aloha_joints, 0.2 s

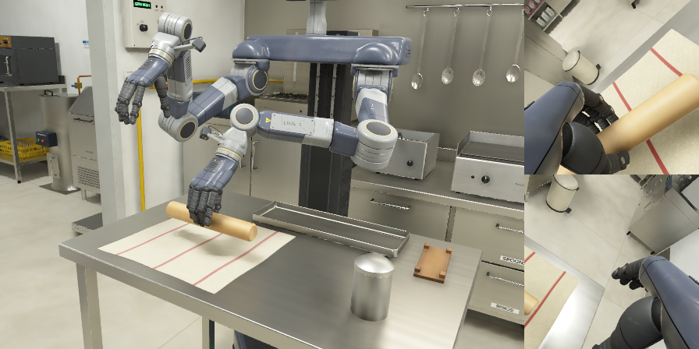R joints 14 69 -24 90 23 -116 20, 568 -174 282, 0 0 -100, 100 0 0, 96, tips 15 -12 123, 21 106 124, 4 106 125, -13 107 122, -28 104 102. L joints 17 70 -79 80 38 -75 57, 590 18 76, -1 0 -100, -100 10 1, 34, tips 15 -21 124, 20 -69 125, 4 -69 126, -12 -68 121, -27 -88 110. Torso joints 580. Base. Camera 1314 612 448, -82 -51 -28, -53 85 3
[0.294, 1.223, -1.385, 1.394, 0.663, -1.310, 0.988, 0.35, 0.015, -0.021, 0.124, 0.020, -0.069, 0.125, 0.004, -0.069, 0.126, -0.012, -0.068, 0.121, -0.027, -0.088, 0.110, 0.250, 1.211, -0.415, 1.567, 0.404, -2.017, 0.351, 1.00, 0.015, -0.012, 0.123, 0.021, 0.106, 0.124, 0.004, 0.106, 0.125, -0.013, 0.107, 0.122, -0.028, 0.104, 0.102, 0.580, 0.000, 0.000, 0.000]

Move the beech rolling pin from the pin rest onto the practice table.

[0.209, 1.219, -1.377, 1.290, 0.630, -1.289, 1.024, 0.19, 0.017, -0.063, 0.107, 0.020, -0.045, 0.117, 0.004, -0.056, 0.121, -0.011, -0.062, 0.120, -0.027, -0.088, 0.110, 0.250, 1.211, -0.415, 1.568, 0.404, -2.018, 0.351, 1.00, 0.015, -0.012, 0.123, 0.021, 0.106, 0.124, 0.004, 0.106, 0.125, -0.013, 0.107, 0.122, -0.028, 0.104, 0.102, 0.580, 0.000, 0.000, 0.000]
